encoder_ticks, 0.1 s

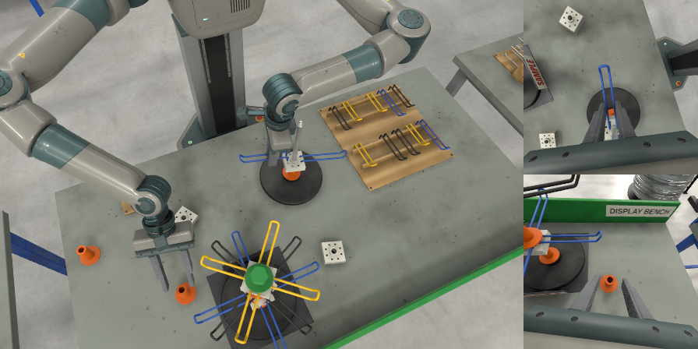R joints 97 49 -121 96 -125 50 -102, 749 -384 80, 53 -11 -84, -21 -98 0, 52. L joints 86 14 -91 102 -93 86 -16, 538 -36 133, -2 -5 -100, -97 24 0, 21. Torso joints 722. Base. Camera 975 -267 944, -43 20 -88, 40 92 1
3149,2607,667,3141,627,2619,888,52,3029,2211,1012,3211,988,3024,1868,21,722,0,0,2048

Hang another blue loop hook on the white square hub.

3149,2608,667,3141,627,2619,888,52,3024,2212,1008,3210,978,3020,1863,0,722,0,0,2048
